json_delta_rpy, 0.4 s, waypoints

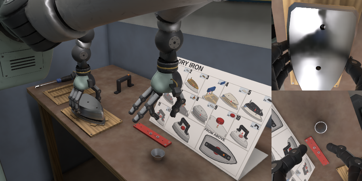R 381 -311 177, 0 0 -100, -90 43 0, 36, tips 0 -28 145, 23 102 130, 0 26 146, -23 102 129. L 321 94 63, 0 -1 -100, 100 2 0, 95, tips 0 60 145, 23 -54 147, 0 -53 147, -23 -49 147. Base. Camera -85 -721 550, 58 69 -43, 76 -65 -1

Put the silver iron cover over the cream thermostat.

{"right": {"position": {"x": -0.1, "y": -0.1, "z": 0.0}, "rotation": {"roll": -0.1, "pitch": 0.0, "yaw": 0.0}, "thumb": {"thumb_x": 0.0, "thumb_y": -0.6, "thumb_z": 0.4}, "index": {"index_x": 0.0, "index_y": 0.5, "index_z": -0.5}, "middle": {"middle_x": 0.0, "middle_y": 0.1, "middle_z": -0.1}, "ring": {"ring_x": 0.0, "ring_y": 0.7, "ring_z": -0.7}}, "left": {"position": {"x": 3.8, "y": -0.5, "z": -0.6}, "rotation": {"roll": 0.1, "pitch": 0.1, "yaw": -0.5}, "grip": 0.63, "thumb": {"thumb_x": 0.0, "thumb_y": -24.6, "thumb_z": 0.4}, "index": {"index_x": 0.0, "index_y": 16.2, "index_z": 0.2}, "middle": {"middle_x": 0.0, "middle_y": 15.2, "middle_z": 0.1}, "ring": {"ring_x": 0.0, "ring_y": 11.9, "ring_z": -0.1}}, "base": {"forward": 0.0, "left": -0.1, "turn_left": 0.0}}
